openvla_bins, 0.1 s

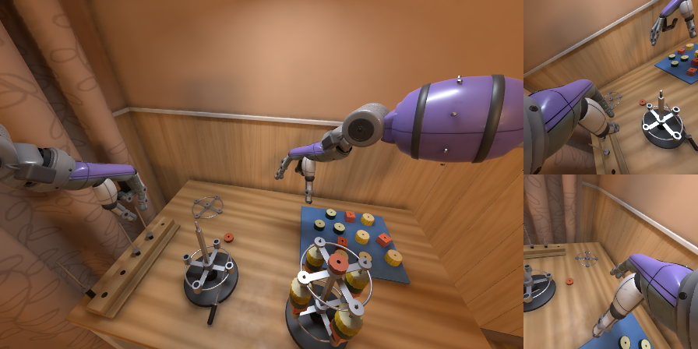R 81 30 498, -22 87 44, -53 -48 70, 96, tips 15 -12 123, 24 104 125, 6 106 125, -10 40 66. L -260 74 395, 16 83 53, -26 55 -79, 5, tips 15 -32 125, 16 -61 125, 6 -43 74, -10 -41 66. Base. Camera 531, 0 -82 -57

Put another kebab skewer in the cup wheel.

128 128 128 128 128 128 255 128 128 128 128 128 128 128 128 128 128 128 128 116 130 135 128 119 122 15 128 128 128 128 128 128 128 128 128 128 128 128 128 128 128
